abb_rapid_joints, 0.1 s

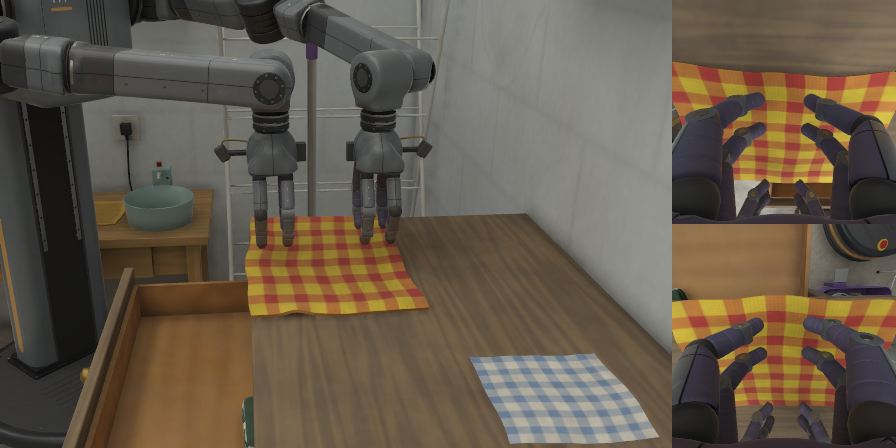R joints 84 24 -91 66 -94 85 88, 690 -35 841, 0 0 -100, -71 71 0, 49, tips 22 -34 176, 22 34 176, -22 34 176, -22 -34 176. L joints 91 6 -119 24 -63 79 -30, 815 90 841, 0 0 -100, 70 -71 0, 48, tips 22 34 176, 22 -34 176, -22 -34 176, -22 34 176. Torso joints 572. Camera 1467 -866 1314, -57 73 -38, 79 62 1
T_ROB_R: MoveAbsJ [83.8,23.9,-90.6,66.3,-94.0,84.7,87.6], vmax, fine, tool0;
T_ROB_R: g_MoveTo 49.0;
T_ROB_R: Set_thumb [21.9,-34.3,176.2];
T_ROB_R: Set_index [22.1,33.9,175.8];
T_ROB_R: Set_middle [-22.1,33.9,175.9];
T_ROB_R: Set_ring [-22.1,-34.1,175.9];
T_ROB_L: MoveAbsJ [90.7,5.6,-119.3,24.2,-62.9,79.1,-29.7], vmax, fine, tool0;
T_ROB_L: g_MoveTo 48.2;
T_ROB_L: Set_thumb [21.8,33.5,175.7];
T_ROB_L: Set_index [22.1,-33.9,176.1];
T_ROB_L: Set_middle [-22.1,-34.2,176.0];
T_ROB_L: Set_ring [-22.1,34.3,176.1];
Set_torso [572.2];

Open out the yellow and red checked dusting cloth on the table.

T_ROB_R: MoveAbsJ [83.7,23.7,-90.6,66.1,-94.1,84.5,87.7], vmax, fine, tool0;
T_ROB_R: g_MoveTo 49.7;
T_ROB_R: Set_thumb [21.9,-34.6,175.8];
T_ROB_R: Set_index [22.1,34.8,175.7];
T_ROB_R: Set_middle [-22.1,34.2,175.9];
T_ROB_R: Set_ring [-22.1,-34.5,175.9];
T_ROB_L: MoveAbsJ [90.5,5.5,-119.3,24.0,-62.9,79.0,-29.8], vmax, fine, tool0;
T_ROB_L: g_MoveTo 48.6;
T_ROB_L: Set_thumb [21.8,34.6,175.9];
T_ROB_L: Set_index [22.1,-34.2,176.3];
T_ROB_L: Set_middle [-22.1,-33.6,176.2];
T_ROB_L: Set_ring [-22.1,33.6,176.2];
